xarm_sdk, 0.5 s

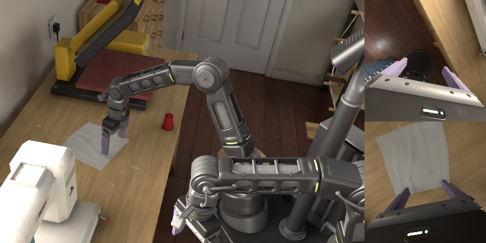R 270 -642 40, 4 -7 -100, -89 -45 0, 100. L 389 -41 223, 0 0 -100, 0 -100 0, 110. Camera 857 376 1126, -52 -58 -63, -80 59 11
right.set_servo_cartesian([270.3, -642.0, 39.7, 179.9, -4.6, -63.0])
right.set_gripper_position(771)
left.set_servo_cartesian([389.2, -41.4, 222.6, -180.0, 0.0, 0.1])
left.set_gripper_position(850)

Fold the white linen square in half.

right.set_servo_cartesian([199.8, -665.4, 50.3, 179.9, -0.3, -62.9])
right.set_gripper_position(258)
left.set_servo_cartesian([389.0, -41.8, 222.6, -180.0, -0.1, 0.1])
